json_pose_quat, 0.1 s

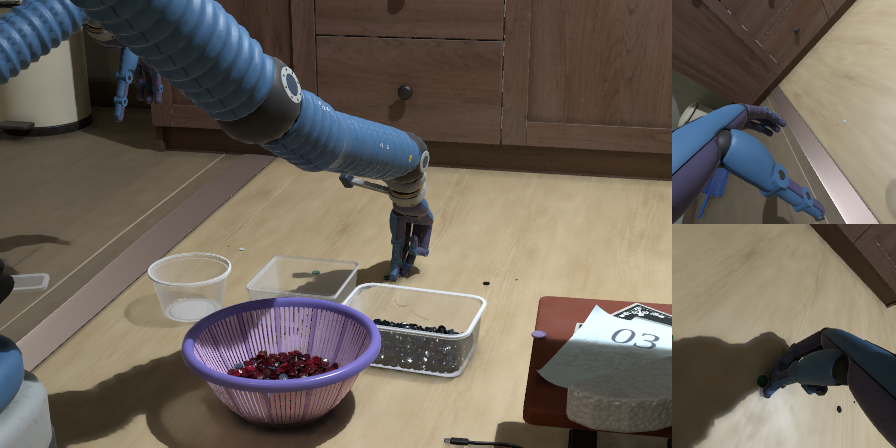R 952 -474 12, -22 11 -97, 96 -17 -24, 9, tips 15 24 144, 20 46 140, 8 49 138, -9 32 71. L 874 -30 312, 0 0 -100, -100 0 0, 116, tips 15 27 139, 23 -111 142, 6 -111 142, -11 -112 137. Camera -837 -897 781, 90 27 -35, 28 -96 -2
{"right": {"position": [0.952, -0.474, 0.012], "rotation": [0.112, -0.763, -0.635, 0.051], "gripper": 0.009, "thumb": [0.015, 0.024, 0.144], "index": [0.020, 0.046, 0.140], "middle": [0.008, 0.049, 0.138], "ring": [-0.009, 0.032, 0.071]}, "left": {"position": [0.874, -0.030, 0.312], "rotation": [0.001, 0.707, -0.708, -0.002], "gripper": 0.116, "thumb": [0.015, 0.027, 0.139], "index": [0.023, -0.111, 0.142], "middle": [0.006, -0.111, 0.142], "ring": [-0.011, -0.112, 0.137]}}

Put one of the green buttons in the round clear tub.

{"right": {"position": [0.951, -0.473, 0.018], "rotation": [0.113, -0.763, -0.635, 0.051], "gripper": 0.012, "thumb": [0.018, 0.025, 0.144], "index": [0.024, 0.052, 0.141], "middle": [0.006, 0.053, 0.142]}}
